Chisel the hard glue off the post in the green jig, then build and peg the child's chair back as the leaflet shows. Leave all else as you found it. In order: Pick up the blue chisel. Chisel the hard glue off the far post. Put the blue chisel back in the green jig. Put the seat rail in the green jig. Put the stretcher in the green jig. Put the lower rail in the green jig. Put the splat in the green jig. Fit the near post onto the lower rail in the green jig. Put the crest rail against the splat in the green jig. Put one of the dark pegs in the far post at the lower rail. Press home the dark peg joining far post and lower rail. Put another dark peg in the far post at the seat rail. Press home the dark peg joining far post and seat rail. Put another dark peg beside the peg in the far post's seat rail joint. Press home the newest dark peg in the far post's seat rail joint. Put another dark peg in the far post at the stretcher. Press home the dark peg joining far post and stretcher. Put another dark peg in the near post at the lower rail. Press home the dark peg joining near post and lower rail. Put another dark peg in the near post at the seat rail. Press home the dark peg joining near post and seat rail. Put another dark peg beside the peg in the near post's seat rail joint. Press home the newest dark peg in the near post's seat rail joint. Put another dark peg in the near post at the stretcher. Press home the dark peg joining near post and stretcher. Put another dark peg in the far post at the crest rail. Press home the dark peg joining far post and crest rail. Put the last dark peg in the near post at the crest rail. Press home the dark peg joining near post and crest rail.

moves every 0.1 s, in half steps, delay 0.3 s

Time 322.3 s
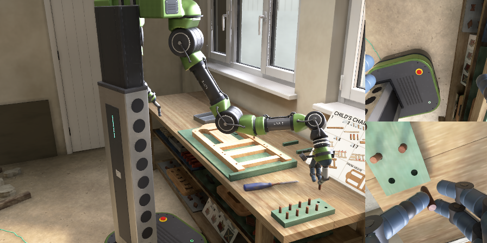C518 R628664557503600509485491599005t500495644i512520647m488514647e545614601 L442661771499600500595501531111t500565646i512437647m488437647e435624682

R474500619502466501500
R473504621502466501500
R472502623502468501500
R475500622502468501500
R478496622501468503500
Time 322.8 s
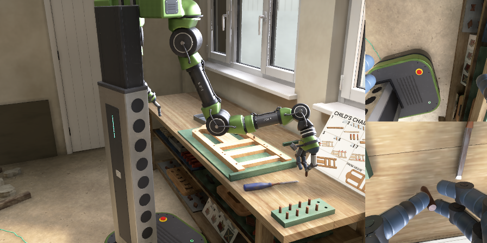C518 R623664583499600509462491592005t500495644i512520647m488514647e535620612 L442661771499600500595501531111t500565646i512437647m488437647e435624682

R478496622501466503500
R476496621502466501500
R479494620503466502500
R481494621503468502500
R482496619502468501500
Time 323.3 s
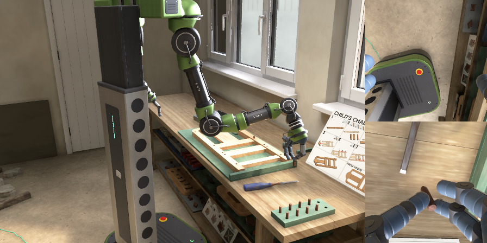C518 R619664606496600509443491582005t500495644i512520647m488514647e527623619 L442661771499600500595501531111t500565646i512437647m488437647e435624682

R480500618502468501500
R478502617502468501500
R477502619501468503500
R477502623501466503500
R476502625502466501500
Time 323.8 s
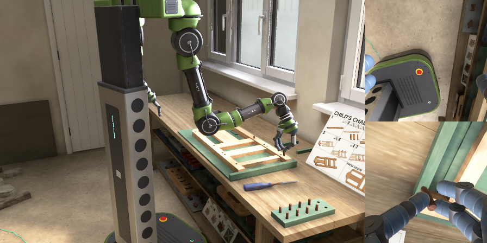C518 R615663634493599508424490564005t500495644i512520647m488514647e523624624 L442661771499600500595501531111t500565646i512437647m488437647e435624682

R477502623503466502500
R478500622503468502500
R481500621503468502500
R481504617502470501500
R483514606502472501500
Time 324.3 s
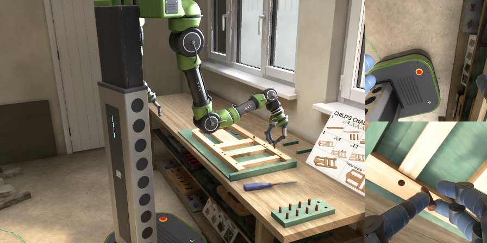C518 R610664660490599506411488543005t500495644i512520647m488514647e523624629 L442661771499600500595501531111t500565646i512437647m488437647e435624682

R484520590502476501500
R486524572502480501500
R489520550502486501500
hold
R496504509
